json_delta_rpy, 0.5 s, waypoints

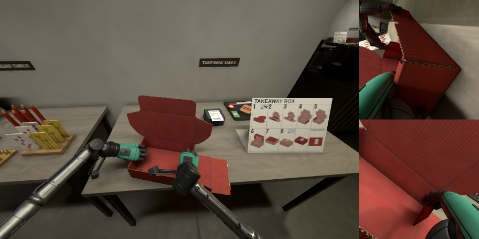R 409 -56 851, 14 -3 -99, 97 -22 14, 96, tips 15 -20 118, 21 114 120, 4 114 121, -12 116 117, -28 112 97. L 521 163 808, 54 -16 -83, 27 96 -1, 6, tips 14 -41 123, 21 -62 124, 4 -62 124, -12 -62 121, -27 -62 109. Base. Head -5 35. Camera 116 -8 1369, 78 -7 -63, -9 -100 1

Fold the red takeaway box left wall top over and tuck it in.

{"right": {"position": {"x": 1.4, "y": 0.4, "z": -0.9}, "rotation": {"roll": 0.3, "pitch": 1.0, "yaw": 0.0}, "thumb": {"thumb_x": 0.0, "thumb_y": -0.2, "thumb_z": -0.1}, "index": {"index_x": -0.1, "index_y": -1.5, "index_z": 0.9}, "middle": {"middle_x": -0.1, "middle_y": 0.6, "middle_z": -0.2}, "ring": {"ring_x": 0.1, "ring_y": -0.2, "ring_z": 0.1}, "little": {"little_x": 0.4, "little_y": -0.4, "little_z": 0.5}}, "left": {"position": {"x": -0.6, "y": 0.8, "z": -19.3}, "rotation": {"roll": 0.0, "pitch": -0.6, "yaw": -0.3}, "grip": 0.00, "thumb": {"thumb_x": 2.0, "thumb_y": -9.2, "thumb_z": -2.7}, "index": {"index_x": -0.1, "index_y": 1.0, "index_z": -0.4}, "middle": {"middle_x": 0.1, "middle_y": 1.2, "middle_z": -0.5}, "ring": {"ring_x": 0.1, "ring_y": 1.4, "ring_z": -0.4}, "little": {"little_x": 0.2, "little_y": 0.5, "little_z": -0.1}}, "base": {"forward": -0.1, "left": 0.4, "turn_left": 0.0}, "head": {"pan": 0.2, "tilt": 0.0}}
